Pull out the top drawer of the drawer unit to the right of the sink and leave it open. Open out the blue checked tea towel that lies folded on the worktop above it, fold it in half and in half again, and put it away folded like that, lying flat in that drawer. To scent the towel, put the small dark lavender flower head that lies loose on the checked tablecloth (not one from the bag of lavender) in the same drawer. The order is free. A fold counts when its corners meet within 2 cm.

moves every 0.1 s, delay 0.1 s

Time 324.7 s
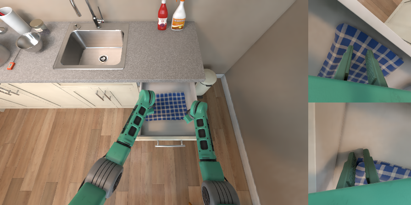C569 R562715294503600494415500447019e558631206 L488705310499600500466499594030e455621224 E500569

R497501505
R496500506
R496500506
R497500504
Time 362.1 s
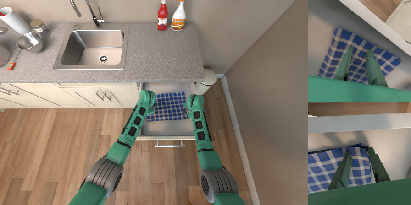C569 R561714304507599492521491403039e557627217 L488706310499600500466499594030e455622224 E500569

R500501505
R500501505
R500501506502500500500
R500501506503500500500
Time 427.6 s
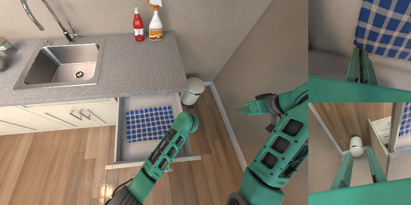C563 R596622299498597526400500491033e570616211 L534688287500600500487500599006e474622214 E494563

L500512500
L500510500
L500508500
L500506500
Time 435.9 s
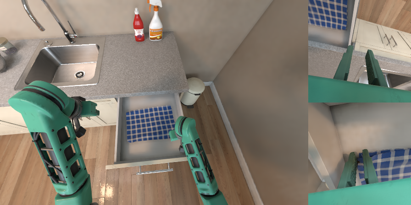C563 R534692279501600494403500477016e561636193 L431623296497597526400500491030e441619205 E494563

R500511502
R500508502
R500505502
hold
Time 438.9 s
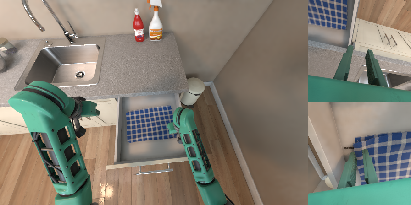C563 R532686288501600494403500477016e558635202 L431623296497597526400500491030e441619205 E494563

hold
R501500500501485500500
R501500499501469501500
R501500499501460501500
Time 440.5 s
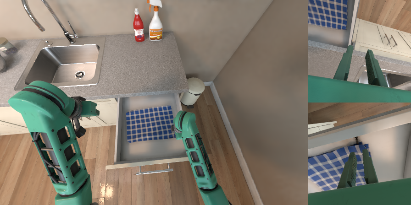C563 R533686287500600500509500400016e559634198 L431623296497597526400500491030e441619205 E494563

R505500501500502497500
R513500503501506492500
R518503503501507487500
R519507502501504485500
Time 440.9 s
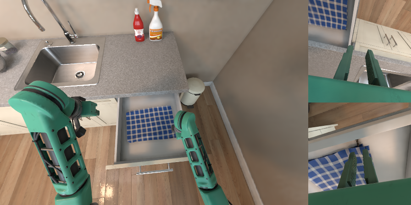C563 R536686288507600500504500400016e559633199 L431623296497597526400500491030e441619205 E494563

R513511501500501488500
R507515500
R502515500500500498500
R501514500
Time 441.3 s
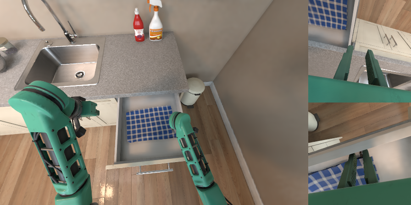C563 R541691288521598500502500400016e559634199 L431623296497597526400500491030e441619205 E494563

R499511500
R500508500
R500505500
R500503500
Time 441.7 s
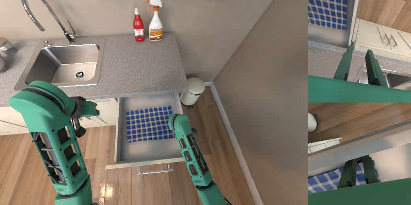C563 R541695288521598500502500400016e559634199 L431623296497597526400500491030e441619205 E494563

hold
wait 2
R500500500500500500491
R500501500
hold
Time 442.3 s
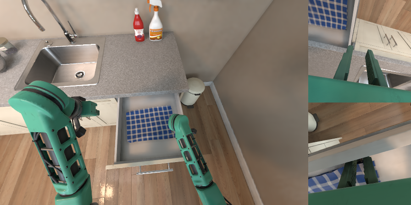C563 R541695289521598500502500400016e559634199 L431623296497597526400500491030e441619205 E494563

hold
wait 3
R501501500500500500497
hold
hold
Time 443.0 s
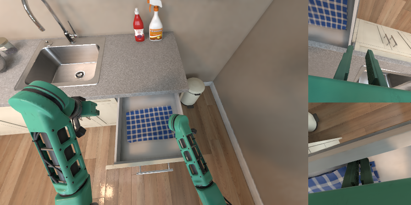C563 R541696289521598500502500400006e559634199 L431623296497597526400500491030e441619205 E494563

hold
hold
hold
R502499500
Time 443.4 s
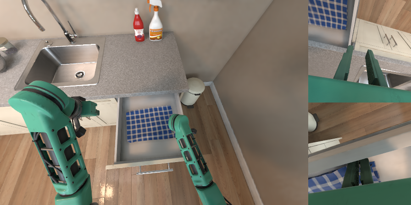C563 R541696289521598500502500400006e559634199 L431623296497597526400500491030e441619205 E494563

R502495500500500501500
R501490500500500503500
R499486500500500507500
R498484499500500512500
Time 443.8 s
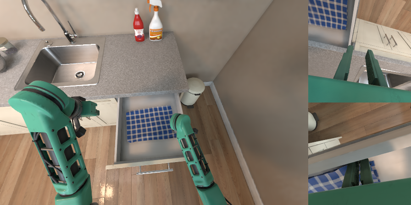C563 R541692288516599500502500400006e559634198 L431623296497597526400500491030e441619205 E494563

R495487497499500516500
R493494495499500517500
R493498496500500514500
R496500498
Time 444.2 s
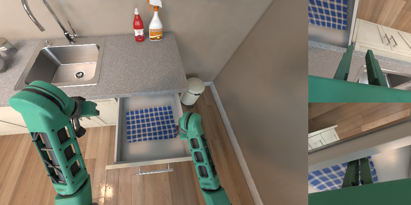C563 R539689287495600500502500400006e561634195 L431623296497597526400500491030e441619205 E494563

hold
hold
hold
R499505500
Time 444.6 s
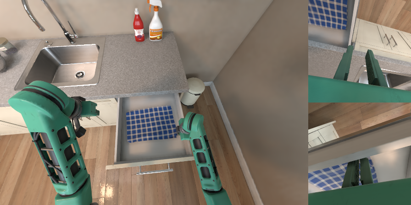C563 R538689287493600500502500400006e561634195 L431623296497597526400500491030e441619205 E494563

R498509500
R498512499
R499511499
R500510499
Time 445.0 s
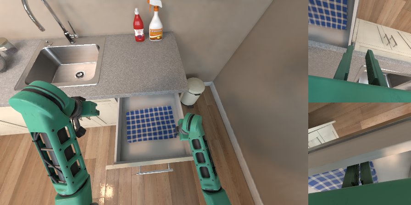C563 R538693287493600500502500400006e561635194 L431623296497597526400500491030e441619205 E494563

R500507500
R500504501
R500503500
hold
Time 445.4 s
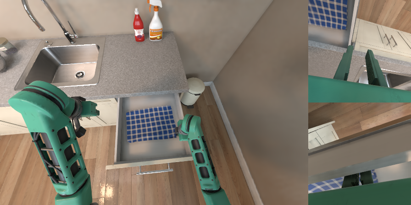C563 R538695287493600500502500400006e561635194 L431623296497597526400500491030e441619205 E494563

hold
R500501500500500500509
R500500500
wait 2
R500499500
R500498500
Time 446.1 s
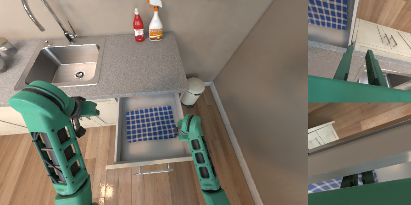C563 R538695287493600500502500400015e561635194 L431623296497597526400500491030e441619205 E494563

hold
R500498500
R500497500
R501496500500500498500
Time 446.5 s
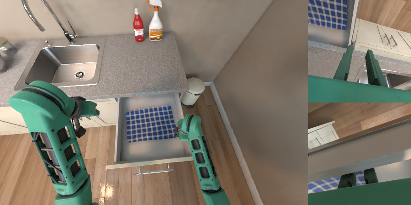C563 R538694287493600500502500400015e561635194 L431623296497597526400500491030e441619205 E494563

R501495500
R500493500500500497500
R500490500
R499487500499500498500
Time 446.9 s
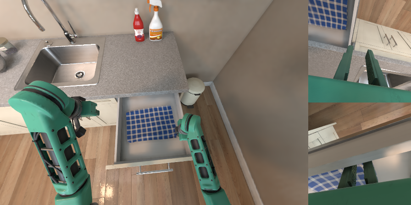C563 R538691287497600500502500400015e561635195 L431623296497597526400500491030e441619205 E494563

R496485500499500497500
R491485502500500497500
R486490502500500497500
R485494502500500498500
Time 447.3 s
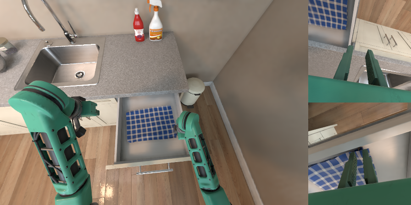C563 R535686287501600500502500400015e560634197 L431623296497597526400500491030e441619205 E494563

R489497501
hold
hold
hold
hold
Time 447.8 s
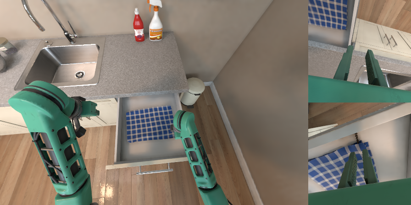C563 R532685288502600500502500400015e559634198 L431623296497597526400500491030e441619205 E494563

R510502500500498495500
R520504500500496490500
R523507500501497486500
R520510501501499486500
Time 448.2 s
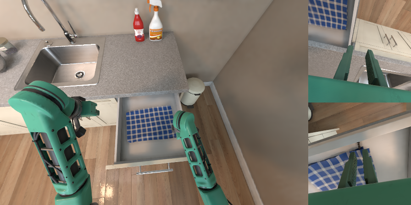C563 R538686288513599500506500400015e559633198 L431623296497597526400500491030e441619205 E494563

R512513501501500491500
R505515501
R501515500
R499513499
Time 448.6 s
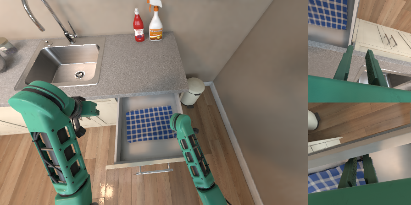C563 R541692288521598501506500400015e559634198 L431623296497597526400500491030e441619205 E494563

R499510500
R500506500
R500504500
hold
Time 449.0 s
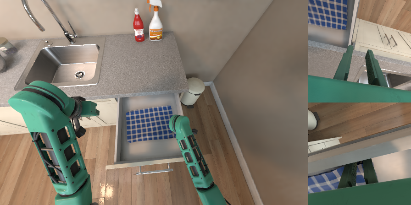C563 R541695288521598501506500400015e559635198 L431623296497597526400500491030e441619205 E494563

hold
hold
R501500501500500500492
hold
hold
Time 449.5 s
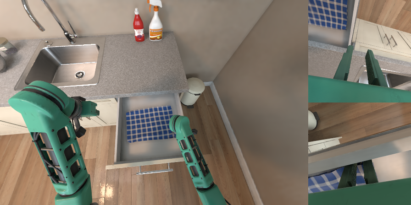C563 R541695288521598501505500400015e559635198 L431623296497597526400500491030e441619205 E494563

hold
hold
R500500500500500500497
hold
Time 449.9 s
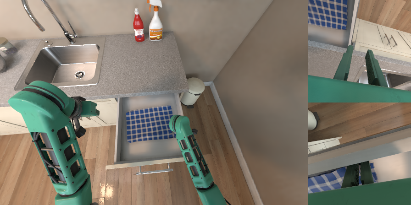C563 R541695288521598501505500400006e559635198 L431623296497597526400500491030e441619205 E494563

hold
hold
R500501500
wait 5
R501499500
R501496500
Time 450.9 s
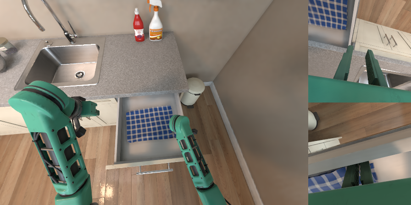C563 R542695288521598501506500400006e559635198 L431623296497597526400500491030e441619205 E494563

R501490500500500501500
R499485501499500505500
R497484502499500510500
R493487503499500513500
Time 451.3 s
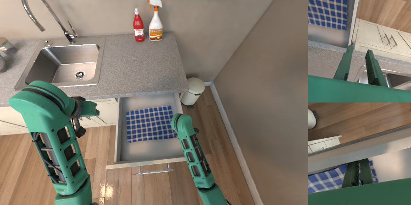C563 R541690288514599501506500400006e559634198 L431623296497597526400500491030e441619205 E494563

R488494502499500513500
R488498502499500510500
R493499501
hold
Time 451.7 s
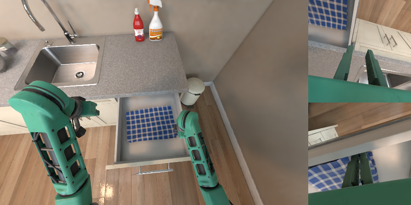C563 R537689289500600499506499400006e560634198 L431623296497597526400500491030e441619205 E494563

hold
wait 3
R500501500
R499501499
hold
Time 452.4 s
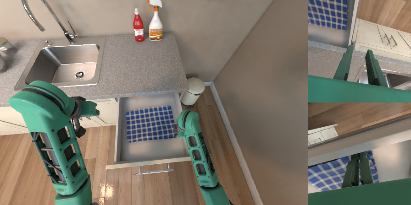C563 R537689289500600499506499400006e560634198 L431623296497597526400500491030e441619205 E494563

hold
hold
R500505501501500501500
R499509501
R500511500
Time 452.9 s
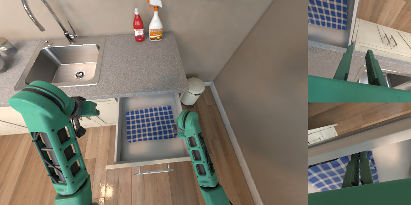C563 R537690289500600500506500400006e560634197 L431623296497597526400500491030e441619205 E494563

R500509501
R500508501
R500506500
R500504500
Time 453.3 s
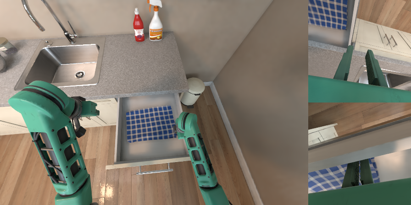C563 R537694289500600500506500400006e560635197 L431623296497597526400500491030e441619205 E494563

R500503500
hold
hold
hold
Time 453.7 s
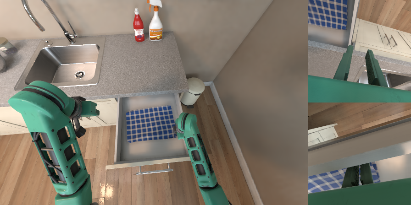C563 R537695289500600500506500400006e560635197 L431623296497597526400500491030e441619205 E494563

R500500500500499500509
hold
R500500500500500500500
hold
hold
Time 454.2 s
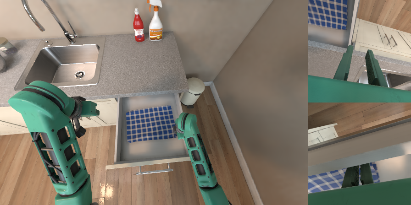C563 R537695289500600500506500400012e560635197 L431623296497597526400500491030e441619205 E494563

hold
hold
R500499500
hold
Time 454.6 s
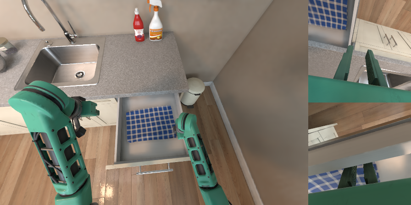C563 R537695289500600500506500400015e560635197 L431623296497597526400500491030e441619205 E494563

R500499500
R500499500
R500498500
R500497500
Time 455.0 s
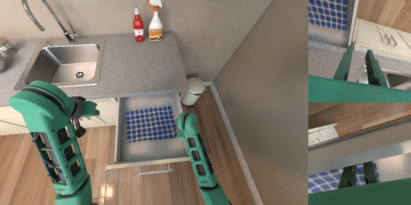C563 R537694289500600500506500400015e560635197 L431623296497597526400500491030e441619205 E494563

R500497500
R500496500
R500495500
R500492500
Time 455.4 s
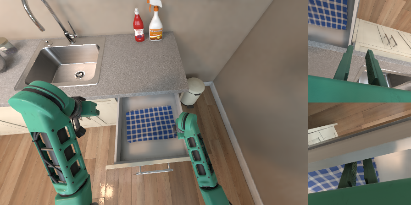C563 R537692289500600500506500400015e560635197 L431623296497597526400500491030e441619205 E494563

R500489500
R499486499
R496485498
R492488497500500499500
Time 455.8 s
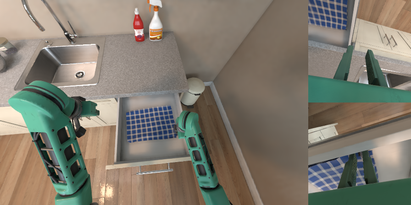C563 R536687289500600500506500400015e560634197 L431623296497597526400500491030e441619205 E494563

R487492497500500498500
R488496497
R493498499
hold
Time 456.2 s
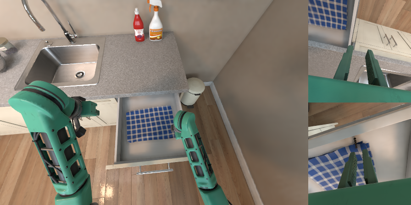C563 R532685288501600501506500400015e559634198 L431623296497597526400500491030e441619205 E494563

hold
hold
R499500502500516500500
R498499503500532500500
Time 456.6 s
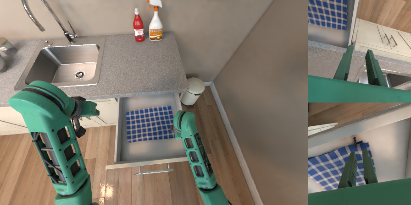C563 R532685288501600500499500400015e559634198 L431623296497597526400500491030e441619205 E494563

R498499504500540501500
R498500504501540501500
R498500504501540501500
R497500503500541500500
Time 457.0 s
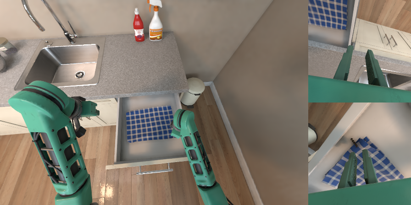C563 R531685290501600500446501416015e559634200 L431623296497597526400500491030e441619205 E494563

R497499504500541501500
R498499504500540501500
R498500504500540501500
R498500504500538500500
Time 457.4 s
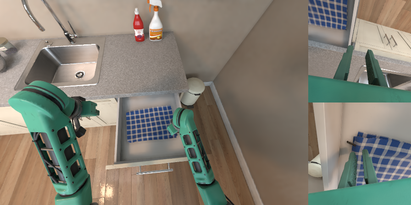C563 R530685291500600500409500459015e558635202 L431623296497597526400500491030e441619205 E494563

R498500502500525500500
R499499501501510500500
hold
R500500499500500500500
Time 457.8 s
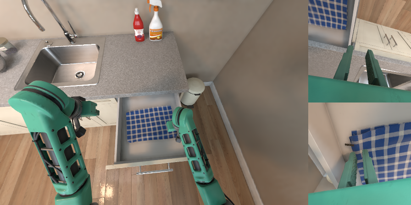C563 R530684292500600501402500480015e558635202 L431623296497597526400500491030e441619205 E494563

R500500500
hold
R500488500500500500515 L500500500500500500540
R501465499 L500500500500500500540
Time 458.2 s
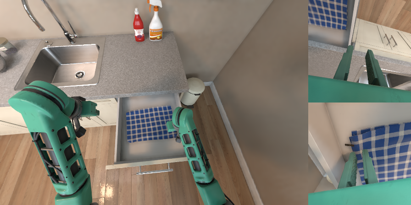C563 R530683292500600500402500480015e558635202 L431623296497597526400500491030e441619205 E494563

R504446500500500500540 L500500500500500500540
R510441501500500500540 L500500500500500500540
R518445501501501500540 L500500500500500500540
R526448501503503501540 L500500500500500500540
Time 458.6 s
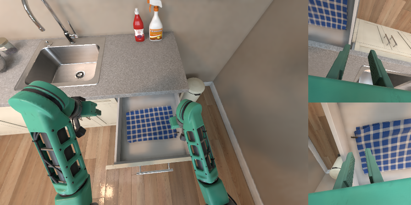C563 R534661292500600502402500481035e558631205 L431623296497597526400500491052e441619205 E494563

R533451501504503501540 L500500500500500500540
R538453501504503500540 L500500500500500500540
R540455501504504500540 L500500500500500500534
R540455501504504500540
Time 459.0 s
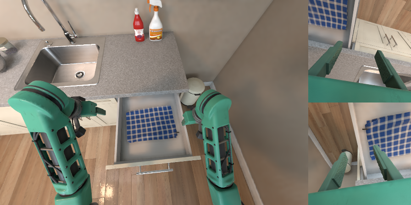C563 R548642292499600508401500486071e560622204 L431623296497597526400500491088e441619205 E494563

R540455501504504501533
R540455501505503500500
R532465501504503500500
R517481501
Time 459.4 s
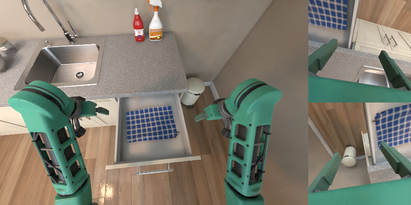C563 R563625293498599514400500490104e562610203 L431623296498597526400500491104e441619205 E494563

hold
R499500500
hold
hold
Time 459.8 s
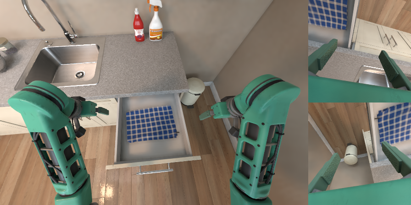C563 R564623293498599514400500491104e562609203 L431623296497597526400500491104e441619205 E494563

hold
hold
hold
hold
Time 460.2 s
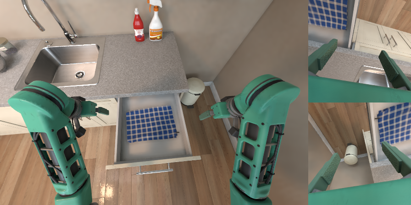C563 R564623293498599514400500491104e562609203 L431623296497597526400500491104e441619205 E494563

hold
hold
hold
hold
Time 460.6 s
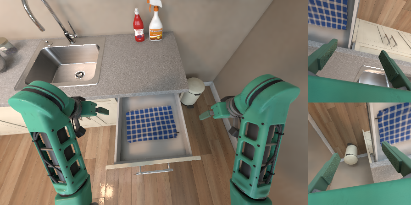C563 R564623293498599514400500491104e562609203 L431623296497597526400500491104e441619205 E494563

done
